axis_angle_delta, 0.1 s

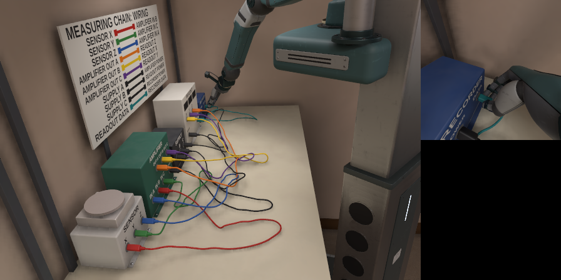R 768 -84 50, 35 43 -83, 65 -75 -11, 8, tips 13 34 123, 22 57 125, 4 57 124. Base. Camera -384 785 567, 72 -53 -44, -63 -77 -9

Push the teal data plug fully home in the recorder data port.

position: 0.2 0.2 0.0; rotation: -0.26 -0.84 0.47 0.1; gripper: 0.0; thumb: 0.8 3.3 -1.6; index: -0.2 -1.9 -0.8; middle: 0.1 -1.6 -0.8
base: 0.0 0.0 0.0
